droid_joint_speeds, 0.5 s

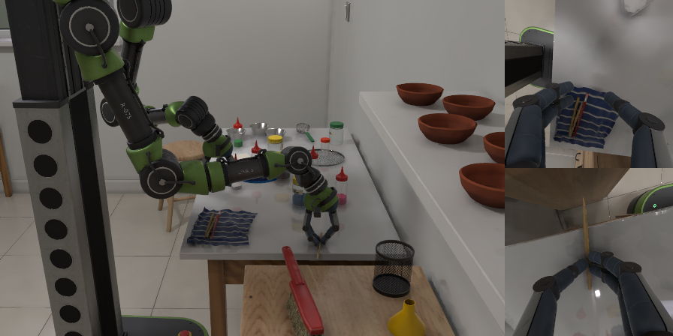R joints -19 13 83 -18 -60 -152, 593 -80 18, 0 -1 -100, -100 9 0, 0, tips 0 -10 146, 12 7 147, -12 7 147. L joints -35 -32 136 -28 -75 -135, 292 131 86, 0 0 -100, 99 16 0, 44, tips 0 31 145, 12 -30 146, -12 -30 146. Torso joints 618. Base. Camera 507 -1347 728, -7 93 -37, 100 7 -1

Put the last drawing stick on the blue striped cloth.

[0.01, -0.01, 0.00, 0.01, 0.01, -0.01, 1.00, 0.000, 0.000, 0.000, 0.000, 0.000, 0.000, 0.000, 0.000, 0.000, 0.00, 0.00, 0.00, 0.00, 0.00, 0.00, 0.65, 0.000, 0.000, 0.000, 0.000, 0.000, 0.000, 0.000, 0.000, 0.000, 0.000, 0.000, 0.000, 0.000]
